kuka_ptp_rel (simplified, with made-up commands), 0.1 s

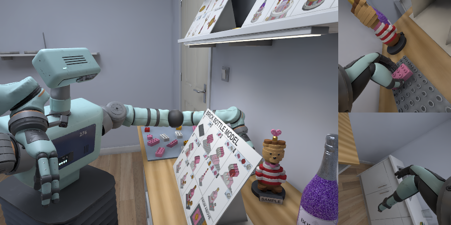R joints 137 93 -80 142 -145 131 -144, 413 -265 263, 16 -27 -95, 94 -27 23, 81, tips 13 -10 103, 18 89 104, 3 89 105. L joints 63 64 -24 55 117 -84 -17, 655 435 33, 2 -6 -100, -82 57 -5, 26, tips 13 -19 104, 18 -57 105, 4 -57 105. Torso joints 154. Base. Camera 767 -435 504, -47 84 -29, 88 48 -2

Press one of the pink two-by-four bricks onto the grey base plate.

L: PTP_REL {A1 0.52, A2 -0.17, A3 -0.29, A4 -0.49, A5 0.09, A6 -0.82, A7 -0.26}
L: GRIP(11.4)
L: SET_thumb({thumb_x 0.0, thumb_y 1.2, thumb_z 0.5})
